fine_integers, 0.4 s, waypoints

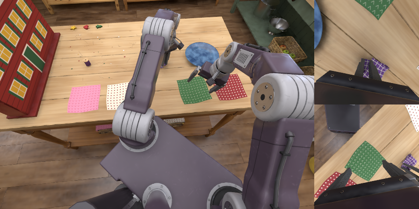R 438 135 93, 5 26 -97, -26 94 24, 110. L 490 403 16, -10 4 -99, -95 29 11, 16. Camera -12 41 698, 34 28 -90, 64 -77 0
43847,13515,9258,-3928,30125,3838,11000,48993,40318,1561,18380,-24728,-1439,1619

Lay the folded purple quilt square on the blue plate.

43918,13524,9239,-3926,30136,3838,11000,48121,40517,1245,18443,-24799,-1192,4596
